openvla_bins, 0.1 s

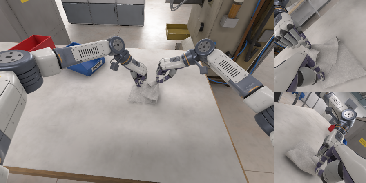R 107 -52 637, -31 63 71, -95 -25 -20, 0, tips 16 40 123, 17 54 124, 7 45 62, -11 43 56, -22 42 51. L 7 -36 677, 0 68 74, -100 -5 4, 0, tips 13 -45 125, 16 -53 126, 7 -44 71, -10 -40 62, -21 -39 57. Base. Camera 489, 0 -68 -73

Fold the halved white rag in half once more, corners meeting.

132 129 128 128 129 127 0 128 128 128 128 128 128 128 128 128 128 128 128 128 128 128 128 128 128 128 128 128 0 128 128 128 128 128 128 128 128 127 128 128 127 128 128 128 128 128 128
